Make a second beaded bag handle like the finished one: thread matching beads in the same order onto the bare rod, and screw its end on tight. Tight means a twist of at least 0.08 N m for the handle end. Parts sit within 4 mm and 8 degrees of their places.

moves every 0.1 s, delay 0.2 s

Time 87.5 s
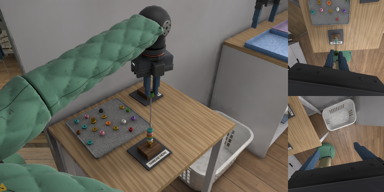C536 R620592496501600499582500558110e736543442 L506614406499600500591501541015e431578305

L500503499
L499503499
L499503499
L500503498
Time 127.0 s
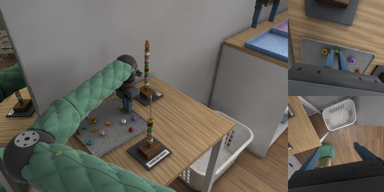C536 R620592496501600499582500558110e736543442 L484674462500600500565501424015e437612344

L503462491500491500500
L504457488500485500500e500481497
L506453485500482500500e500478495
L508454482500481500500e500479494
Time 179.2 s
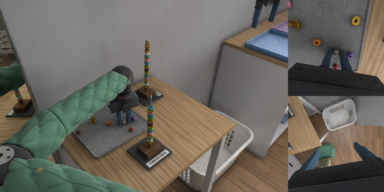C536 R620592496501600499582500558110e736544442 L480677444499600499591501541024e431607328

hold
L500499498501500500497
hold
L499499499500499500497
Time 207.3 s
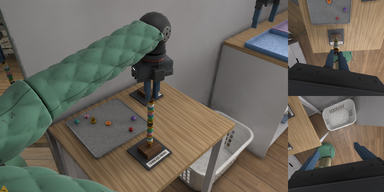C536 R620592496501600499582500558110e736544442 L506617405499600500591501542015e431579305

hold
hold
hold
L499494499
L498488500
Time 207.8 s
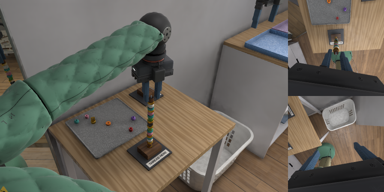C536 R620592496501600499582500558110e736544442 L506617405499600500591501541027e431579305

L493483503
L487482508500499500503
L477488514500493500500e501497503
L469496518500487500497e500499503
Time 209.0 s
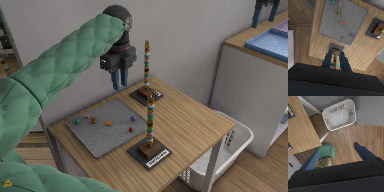C536 R620592496500600499582500558110e736543442 L477620424500600499562501578021e431582308

L474524515501482500500e499510511
L475525515501482500497
L475527514501482501507
L477529514500483501500
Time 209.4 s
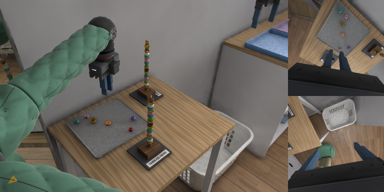C536 R620592496500600499582500558110e736543442 L465632432500600499538501592018e430586311

L478529514500483500500
L480531513501482500500e500513514
L482532511501482501500e500512513
L484533509501482501500e500514514
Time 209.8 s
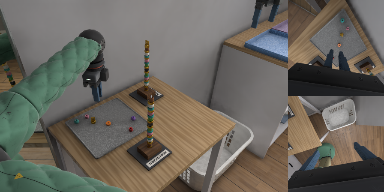C536 R620592496501600499582500558110e736544442 L454647439500600499509501600018e430591315

L488531507500482500500e500514512
L491527504500483500500
L495519502501486500500
L497516500501489500500
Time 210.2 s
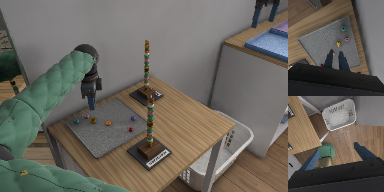C536 R620592496501600499582500558110e736543442 L449659443500600498485502599018e430596318

L499510499500493500500
L500505499
hold
hold
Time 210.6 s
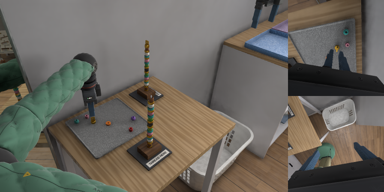C536 R620592496501600499582500558110e736543442 L448666443500600498471502596018e429598319

hold
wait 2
L499501499
L499504500
L500507500
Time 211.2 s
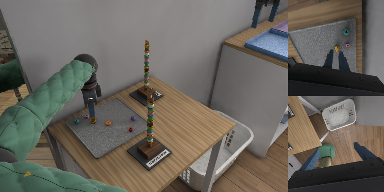C536 R620592496501600499582500558110e736543442 L448666443500600499471501596018e429598319

L500510500
L500512500
L500512500e501505507
L500509500
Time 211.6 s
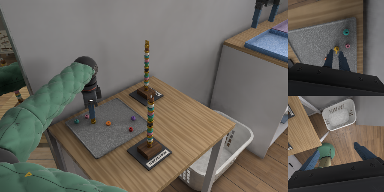C536 R620592496501600499582500558110e736543442 L448670444500600498471502596018e429601320

L500506500
L500504499501499501500
hold
L500500498500500500500
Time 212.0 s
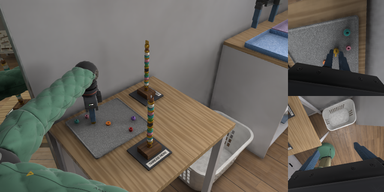C536 R620592496501600499582500558110e736543442 L448674444500600499471501596018e429601320

L500499499
L500499499500500500497
hold
hold
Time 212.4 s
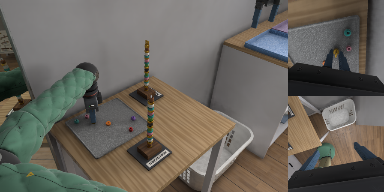C536 R620592496501600499582500558110e736543442 L448675444500600499471501596018e429601320

L500498499500500500497
hold
L500499499500500500497
hold
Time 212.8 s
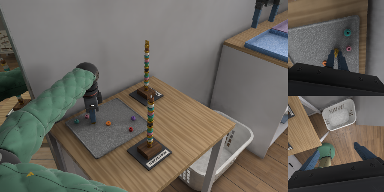C536 R620592496501600499582500558110e736543442 L448675444500600499471501596012e429601320

L500499499500500500497
hold
hold
hold
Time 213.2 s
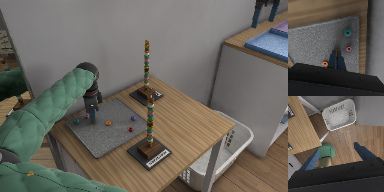C536 R620592496501600499582500558110e736543442 L448675444500600499471501596004e429601321

hold
L500493498501500500507
L500486498
L502477497
L504469496
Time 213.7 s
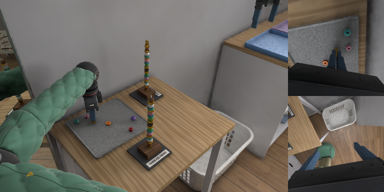C536 R620592496501600499582500558110e736543442 L448672444500600499471500596004e429601320

L507461494e503484501
L510455492e503481499
L513454490e503483498
L516455488e503483498
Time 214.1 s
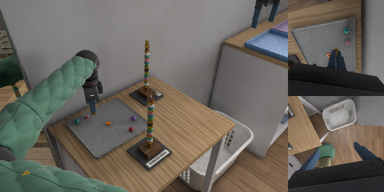C536 R620592496501600499582500558110e736544442 L451657442499600500471500596004e430594317

L517459487e503485498
L519458486e503485498
L521461485e503486497
L522462484e503485498
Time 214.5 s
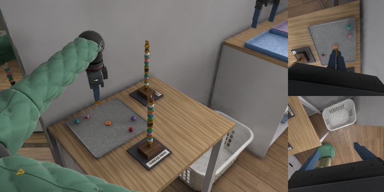C536 R620592496501600499582500558110e736544442 L458639437499600500471500596004e431586313

L523462483e503485498
L525463482e504486497
L526465480499500499500e504487497
L527466480e504487497
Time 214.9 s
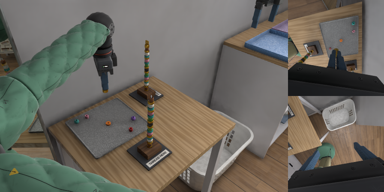C536 R620592496501600499582500558110e736544442 L469623430499600500471500596004e432578309

L528467479e504486497
L530470478e504487497
L531471477e504487497
L532475477e504488497
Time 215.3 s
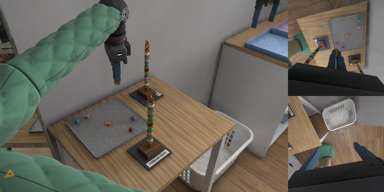C536 R620592496501600499582500558110e736543442 L483607420500600499471501596004e434572306

L534479476e504489497
L534484475e504490498
L532490476
L527498480
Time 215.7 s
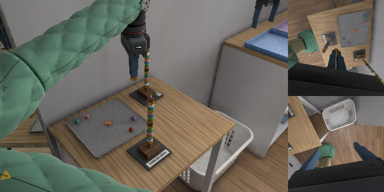C536 R620592496501600499582500558110e736543442 L495600411500600499471501596004e436566303

L519506486
L512511491
L506510495
L502505497
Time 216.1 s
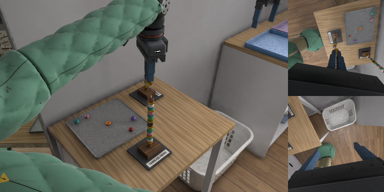C536 R620592496501600499582500558110e736543442 L505603405500600499471501596004e436565302

hold
L500500498
hold
hold
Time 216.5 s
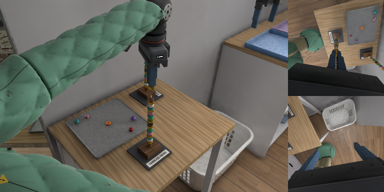C536 R620592496501600499582500558110e736543442 L505604405500600499471501596004e435566302

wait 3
L500499499
L500501499
L500503499
L500505499
L500506499
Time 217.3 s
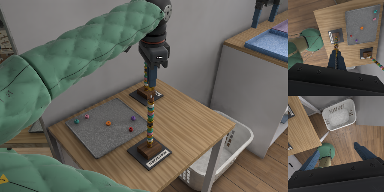C536 R620592496501600499582500558110e736543442 L505605405500600499471501596004e435567302

L500506499
L500504500
L500503500
hold
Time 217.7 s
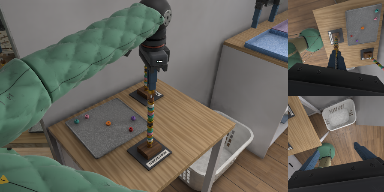C536 R620592496501600499582500558110e736543442 L505608405500600499471501596004e435568302

L500500498
hold
L500499498
hold
L500499499
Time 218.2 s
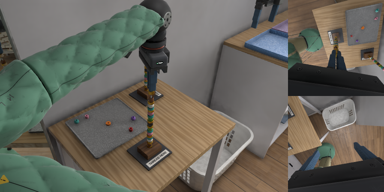C536 R620592496501600499582500558110e736543442 L505609405500600499471501596004e435568302

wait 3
L500500498
L500501498
L500502498
L500502498
L500502498
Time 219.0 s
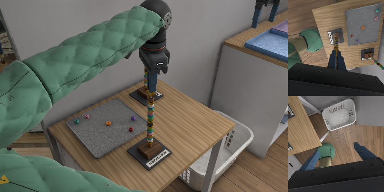C536 R620592496501600499582500558110e736543442 L505610405500600499471501596004e434568303

L500501499
L500501499
L500501498
L500501498
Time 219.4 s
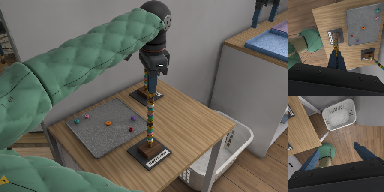C536 R620592496501600499582500558110e736543442 L505611405500600499471501596004e434569303

hold
hold
hold
hold
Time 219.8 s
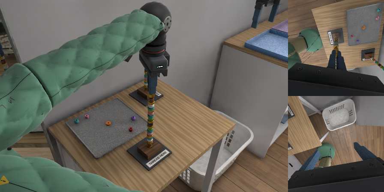C536 R620592496501600499582500558110e736543442 L505611405500600499471501596004e434569303

L500499499
L500500499
L499501498
Le501499501
L500500498
hold
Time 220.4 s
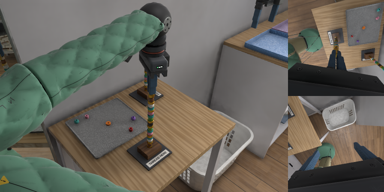C536 R620592496501600499582500558110e736543442 L505612405500600499471501596004e434569302

L500500499
hold
hold
hold
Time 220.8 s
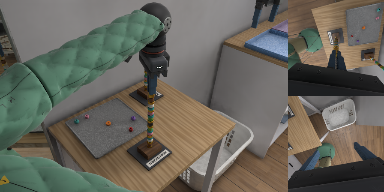C536 R620592496501600499582500558110e736544442 L505612405500600499471501596004e434569302

L500500499501511500508
L500500499501523500500
L500500498500533500500
L500500498500541500500e496513508
L500500499500546500500e496513508
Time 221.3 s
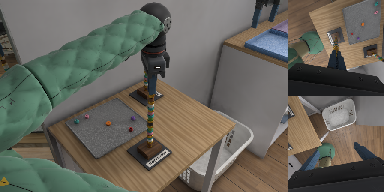C536 R620592496501600499582500558110e736544442 L505612405500600499501501600004e433572303

L500500499500547500500e496515509
L500500498500548500500e496516509
L500500498500546500500e496515508
L500500498500546500500e496515508
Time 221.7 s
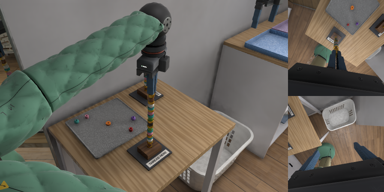C536 R620592496501600499582500558110e736544442 L505612406499600499558501582004e432577305

L500500499500544500500e497515508
L500500499500536500500e497513507
L500500499500525500500e498510506
L500500499500513500500
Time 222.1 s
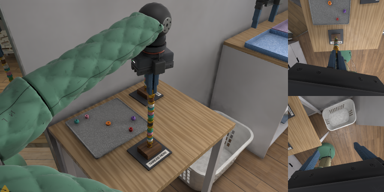C536 R620592496501600499582500558110e736544442 L506612406499600500596501529004e431582308

hold
hold
L500500498
hold
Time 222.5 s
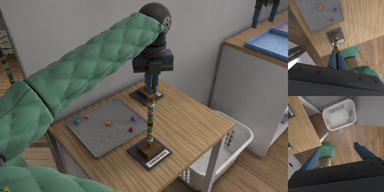C536 R620592496500600499582500558110e736544442 L506612406499600500599501512004e431583308

hold
L500501498500508500500
L499501498500517500500
L499501498500529500500
L499501498500540500500e497513506
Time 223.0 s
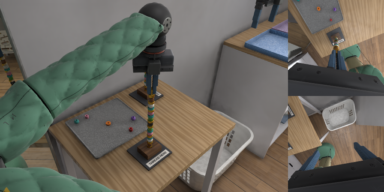C536 R620592496500600499582500558110e736544442 L506612406499600500600501500004e430584308

L500501498500545500500e498513507
L500501498500545500500e498514507
L500501498500547500500e499509506
L500501499500547500500e500499501
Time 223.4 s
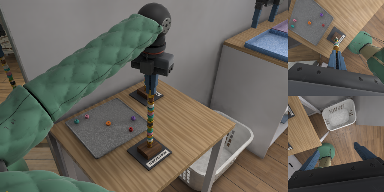C536 R620592496501600499582500558110e736544442 L506612406499600501581501441004e430589310

L500501498500545500500e500501502
L500501498500545500500e499510506
L500501499500545500500e500501502
L500501499500546500500e501497500
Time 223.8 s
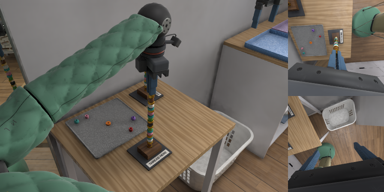C536 R620592496500600499582500558110e736543442 L506612405500600501525501403004e429589310

L500501498500545500500e499505503
L500501498500546500500e499509506
L500501499500547500500e500499501
L500500498500546500500e500500501
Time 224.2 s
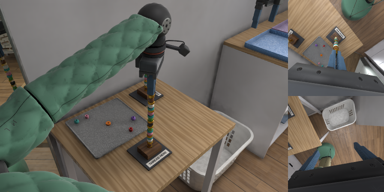C536 R620592496500600499582500558110e736543442 L506612405500600501457501410004e429589310

L500500498500546500500e499508505
L500500499500545500500e500504503
L500500499500545500500e501497500
L500500498500545500500e500503502
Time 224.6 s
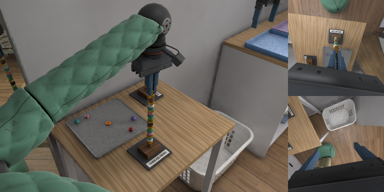C536 R620592496501600499582500558110e736544442 L506612405501600500410501457004e429589310

L500500498500536500500e498509505
L500500498500525500500e499509506
L500500498500514500500e499506505
Le500504504
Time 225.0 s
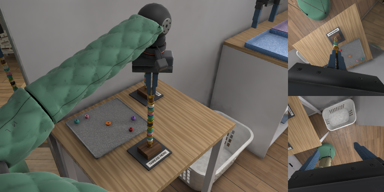C536 R620592496501600499582500558110e736543442 L505612404500600500400500510004e429590311

hold
hold
hold
hold
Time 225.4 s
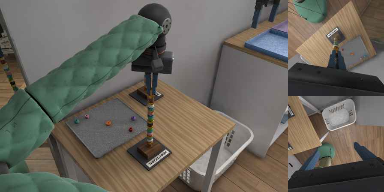C536 R620592496500600499582500558110e736544442 L506612404500600500401500514004e429590311

L500500499500500500521
hold
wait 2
L500499498500498500500
L500498498500492500500
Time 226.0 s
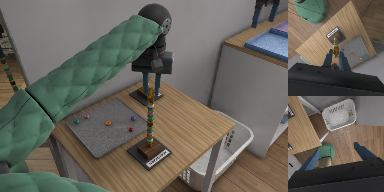C536 R620592496501600499582500558110e736544442 L505612404500600500401500514025e429591311

L500498499500483500500
L500499499500467500500e501493498
L500499499500453500500e502488496
L499498498500447500500e502487495
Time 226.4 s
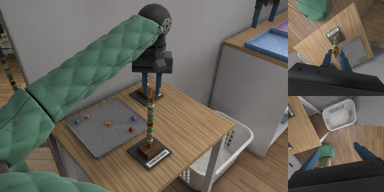C536 R620592496501600499582500558110e736544442 L506612404500600499400500496025e430589310

L500499498500447500500e502488496
L500499498500446500500e502488496
L500499499501446500500e503488497
L499499499500447500500e503488497
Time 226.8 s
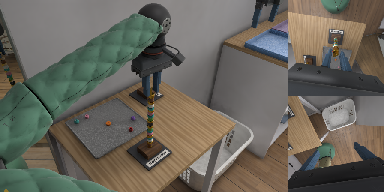C536 R620592496501600499582500558110e736543442 L506612405501600500433500425025e431582307

L500499498500447500500e504488497
L500498498500446500500e504487497
L500498499500446500500e504487498
L500498499500447500500e504487498
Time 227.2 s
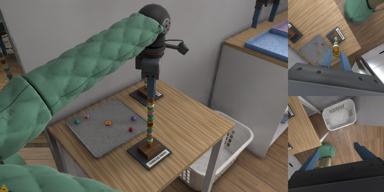C536 R620592496501600499582500558110e736544442 L506613405500600500508500400025e432576304

L500500498500446501500e504487498
L500499498500446501500e505487498
L500498499500448500500e505487498
L499498499501460500500e503490499
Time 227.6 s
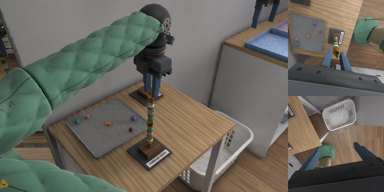C536 R620592496501600499582500558110e736544442 L506612406499600500578501437025e434569302

L499499498501474500500e502494500
L500499498500487500500
L500499499500496500500
hold
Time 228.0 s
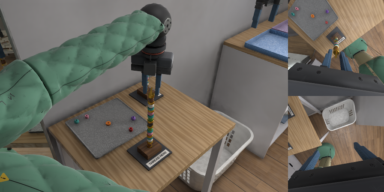C536 R620592496501600499582500558110e736544442 L506612406499600500599501485025e436566301

hold
L500499498500500500497
L500499498500500500508
hold
L500499498500500500497
